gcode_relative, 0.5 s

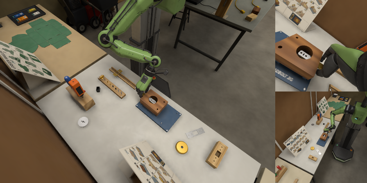R 236 -419 66, 2 -2 -100, 2 -100 2, 18, tips 15 24 124, 15 71 126, 6 43 73, -10 40 65. Base. Camera 513 -789 806, -36 41 -84, 74 67 1

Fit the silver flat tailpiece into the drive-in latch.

G91 G1 X-4.8 Y0.0 Z0.4 A0.0 B0.0 C0.0 S17.9
M100 (middle) 0.1 0.1 0.9
M100 (ring) 0.0 -0.2 1.0
